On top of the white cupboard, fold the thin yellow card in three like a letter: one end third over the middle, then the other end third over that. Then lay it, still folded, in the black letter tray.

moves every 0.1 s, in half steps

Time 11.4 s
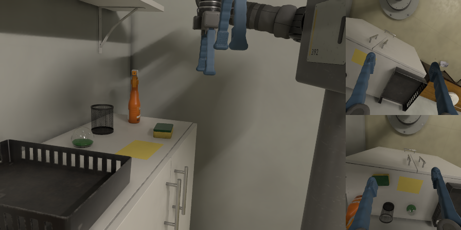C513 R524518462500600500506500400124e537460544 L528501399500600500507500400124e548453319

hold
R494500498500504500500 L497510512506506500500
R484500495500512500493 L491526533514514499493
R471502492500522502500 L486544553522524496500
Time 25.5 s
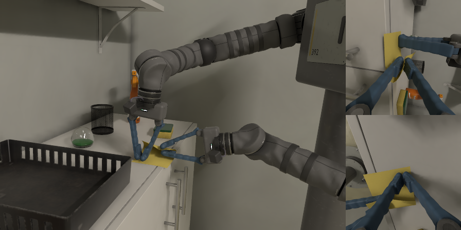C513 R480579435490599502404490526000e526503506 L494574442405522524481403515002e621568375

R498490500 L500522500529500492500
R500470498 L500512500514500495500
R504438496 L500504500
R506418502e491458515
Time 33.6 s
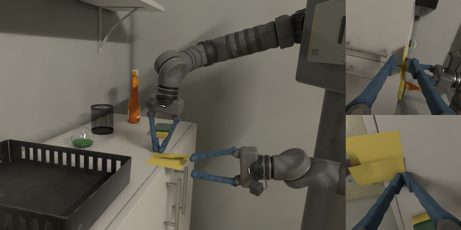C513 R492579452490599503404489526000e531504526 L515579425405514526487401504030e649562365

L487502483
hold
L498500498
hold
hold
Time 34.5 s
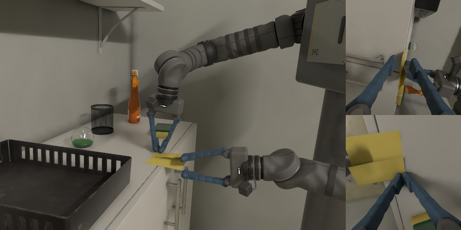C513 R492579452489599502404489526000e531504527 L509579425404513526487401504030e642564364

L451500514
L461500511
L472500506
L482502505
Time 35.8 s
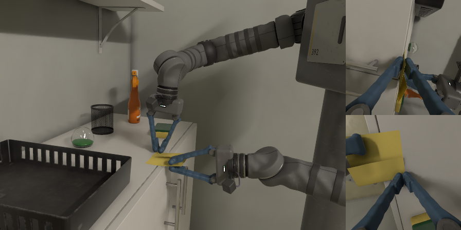C513 R492579452490600502404490524000e531504526 L501579428404514526487401504001e633566365

L500498498498500500500
L500496500486500505500
L500492500471500512500e496500496
L500492502461500517500e496500496
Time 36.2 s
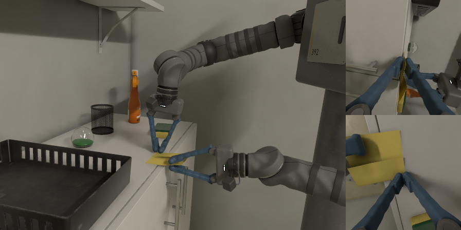C513 R492579452490600502403490524000e531504526 L500578428404513526489401508001e632566365

L500490502457502519500e494500494
L500488502457502519500e493500492
L500486502457502519500
L500486504457502519500
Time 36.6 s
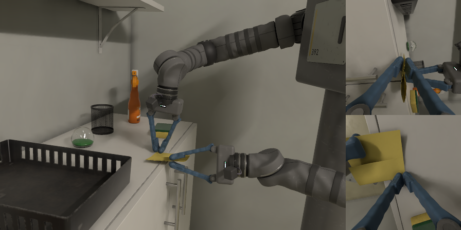C513 R492579452490600502403490524000e531504526 L501577428403508524500406533001e631566363

L500486506457504519500
L500486506457504517500
L503486508457504517500
L501486508457504517500
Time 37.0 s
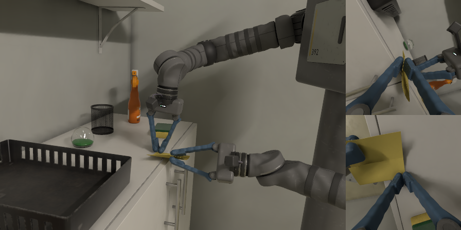C513 R492579452490600502404490524000e531504526 L501574429403503524512418557001e629566360

L501488508457506517500
L501488508457506517500
L501490510457506517500
L501488512457506515500
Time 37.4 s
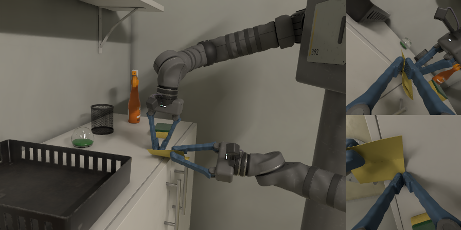C513 R492579452490600502404490524000e531504526 L501572431404499528523441577001e625566357

R498506502 L501490512457508515500
R496506502 L499490512457508515500
R494506502 L495492514457508515500
R492506503 L493492515455508514500
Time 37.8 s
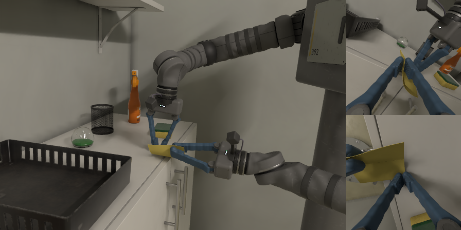C513 R491579452490600502404490524000e531504526 L501570433405498532531466589001e622565353

R490506503 L493494517455508514500
R488506503 L493494515455508514500
R488506503 L493496517457508511500
R488506505 L491496517457508511500
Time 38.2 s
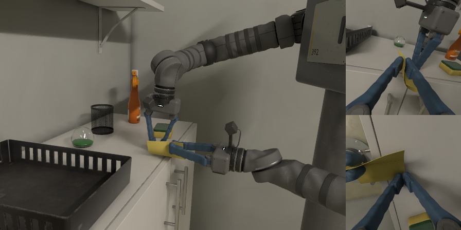C513 R489579452490600502404490524000e531504526 L500569435407499537537494593001e616564349

R486506505 L489496517457508511500
R486506505 L489498517455508512500
R484506503 L489498517455506510500
R484506503 L489500517455504510500
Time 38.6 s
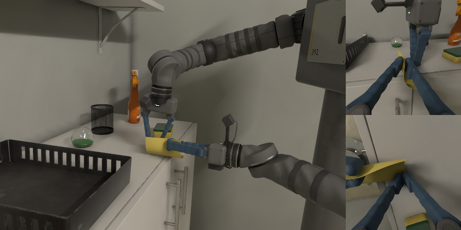C513 R487579453491600502404490524000e530503526 L499568438409503541540522589001e609562345

R484506503 L489502517455504510500
R486506503 L489502517455502512500
R486506503 L489502517455502512500
R486506503 L489502517455502510500
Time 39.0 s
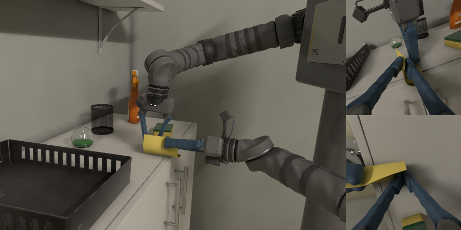C513 R485579454490600502404490524000e530503525 L497568441409508540539548579001e601561344

R488506503 L489504517457504509500
R490506503 L491504517457504509500
R490506503 L493506515455502510500
R492506503 L495506514455502510500
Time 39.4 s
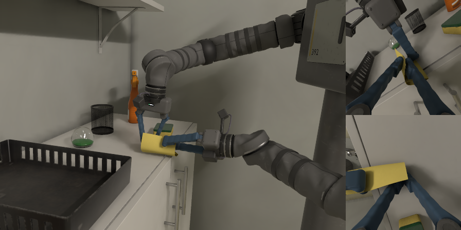C513 R483579454490600502404490524000e530503525 L496569444409513538536570562001e594559345

R492506503 L495506514455502510500
L497508512455502510500
L499510510455502510500
L498514506454502508500
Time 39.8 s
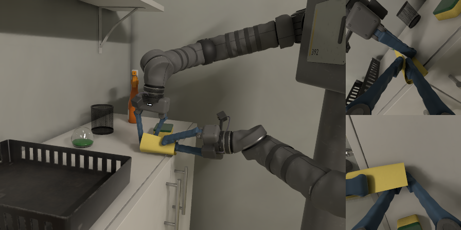C513 R482579455490600502404490524000e530503524 L495570446408517535532585542001e588559346

L498516504454502508500e462488505
R500506500 L498518502455500510500e448480500
L498520502455500510500e436472501
L498524502455500510500e432468503
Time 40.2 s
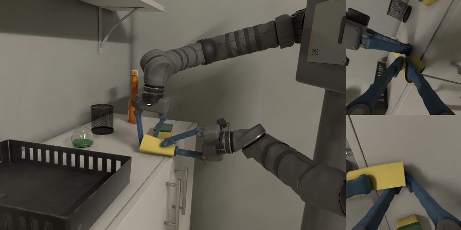C513 R481579455490599502404490524000e530503524 L495573446407521529525596513001e580556347

R502504500 L498526502458502507500e434468507
R504488502 L498522502470502504500e454478506
R506466506 Le476488504
R508432505
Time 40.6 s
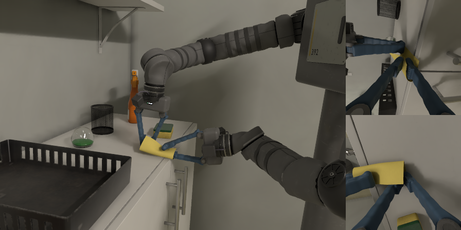C513 R482577455490600502403490524000e530502525 L495576446406522526521598494001e572552348

R506408502500502502500
R501410482
R497430462
R500470442
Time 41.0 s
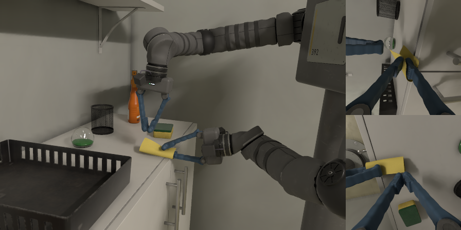C513 R482563453489599502404489525000e528493525 L495576446406522526521597494001e572551348

R507506433502502498500
R512542449e494534452
R514562471
R512566493
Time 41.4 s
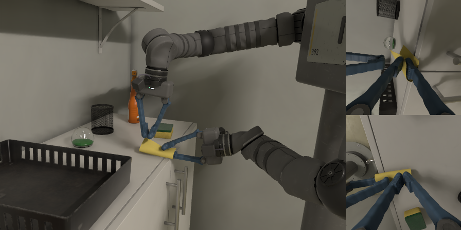C513 R484567444490599503404490526000e526497517 L495576446406522526521597494001e572551348

R506558502
R502546504
R500534504 L500502500
R502522502 L500496498e494496498
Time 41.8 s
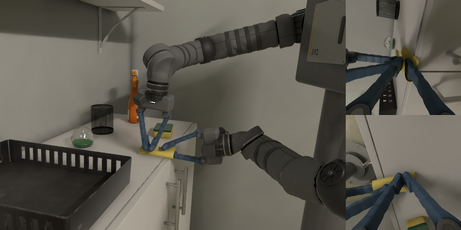C513 R485576444490599503404490526000e527502516 L495576447406522526522597494001e572551348

R502514500 L500488498502500500513e488492497
L500488498e488492497
R500508502
hold
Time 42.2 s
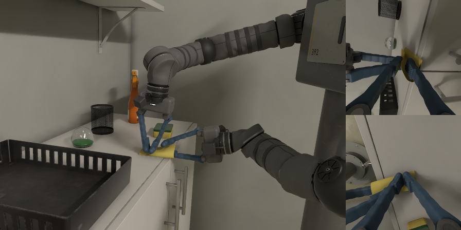C513 R485577444490599503404490526000e527502516 L495574446406522526522597494014e570550347

L504502500
R498508500 L520502494e502498494
R498510500 L541502489e503496486
R498512500 L563500481500500502500e516500479
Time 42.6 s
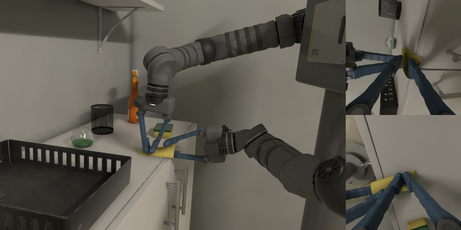C513 R485577444490599503404490526000e527502516 L498574445406522526522597494014e570550346

R500514500 L574498476500500504540e532508473
R500514500 L570502471500500506540
R500514500 L554504466503500510540
R500512500 L531504465503500512537
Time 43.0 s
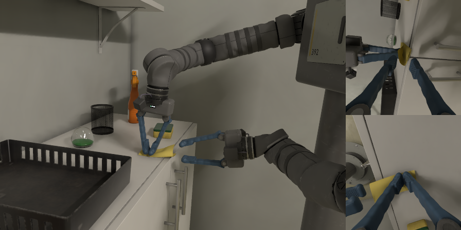C513 R485578444490599503404490526000e528503516 L510575440405519526519598495044e576551340

L514500471503500512500
L505500482
hold
hold
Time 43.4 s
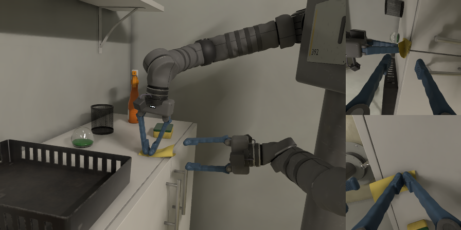C513 R485579444490599503404490526000e528503516 L512575436405514527514599496057e578550337

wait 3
L498500500
L496500500
hold
hold
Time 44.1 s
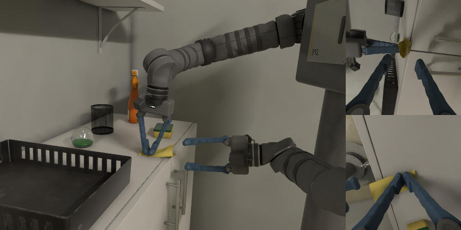C513 R485579444490599503404490526000e528503516 L512575436405514527513599496057e578550337

hold
R510510499500504500500 L490500503
R520510498500506500500 L482500505
R530510496500508500500 L471500508
R534510495500508500500 L465500511
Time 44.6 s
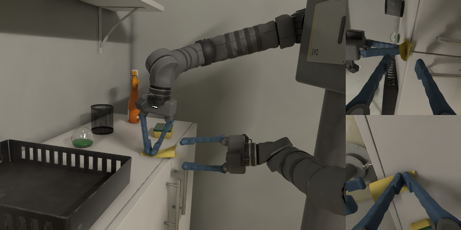C513 R486578444490599503405489528000e528504517 L510574437405514526513599496057e576550338

R532510496500508498500 L465500509
R528510496500506498500 L469502508500500500460
L480506506
L490512503
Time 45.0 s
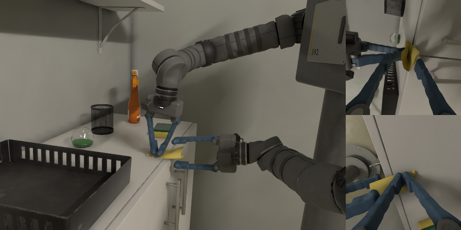C513 R491579442490599503406489532000e528504517 L504575439405514526513599496048e573549340

L498520500
L500524500
L500520500500500500497
hold
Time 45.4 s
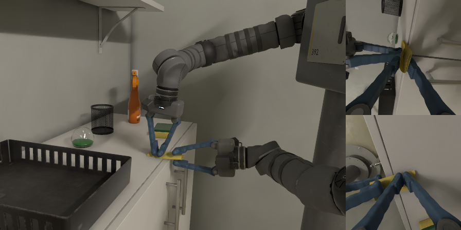C513 R491579442490599503406489532000e528504517 L503578439405514526513599496015e574550341

hold
L500502500500500500493
L500502500500500500493
L500500500
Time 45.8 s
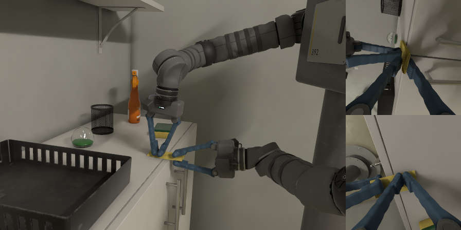C513 R491579442490599503406489532000e528504517 L503579439405514526513599496008e574550341

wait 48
R496510502 L500504500
R486510503500496500500 L500506500
R476510506500494500500 L500506500
R466508507500492500500
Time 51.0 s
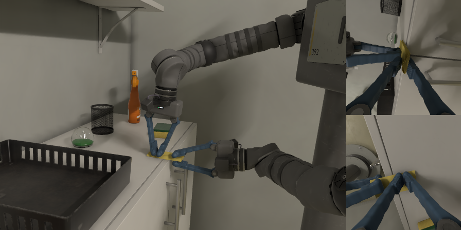C513 R491579442491600503406490531000e528504517 L503579439404513526513599496008e574550341

R463508509500492502500 L504504500
R467510509500492502500
R477508508
hold
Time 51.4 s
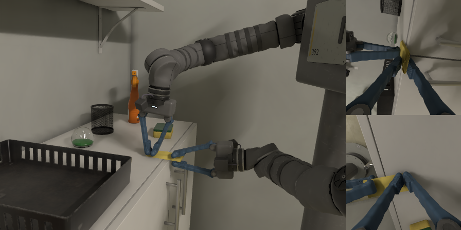C513 R486579443491600502404490526000e528503516 L502579439404513526513599496008e574550341

hold
hold
R500488502
R508464503 L506500500
